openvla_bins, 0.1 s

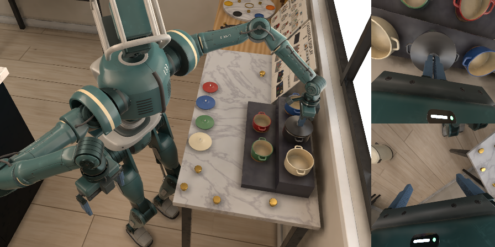R -229 207 929, -1 66 75, 63 -58 52, 110. L 489 -5 1381, 0 66 75, 18 -74 65, 5. Base. Camera 1216, 1 -66 -75

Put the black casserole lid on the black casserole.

128 128 128 128 128 128 255 128 129 129 127 128 128 0 128 128 128
